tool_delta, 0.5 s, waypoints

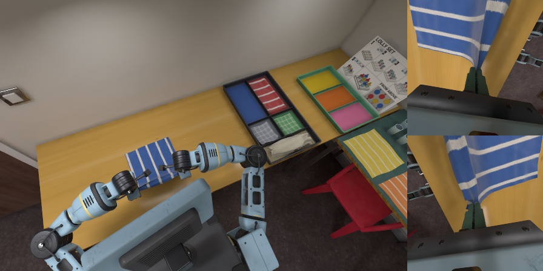R -66 989 322, -6 99 13, -40 -14 91, 2. L -274 989 233, -6 99 13, 40 14 -90, 2. Base. Camera 1943, 4 89 46, 100 -4 0

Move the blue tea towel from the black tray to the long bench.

R502429561534499500499 L501572559466500500498 B500500500
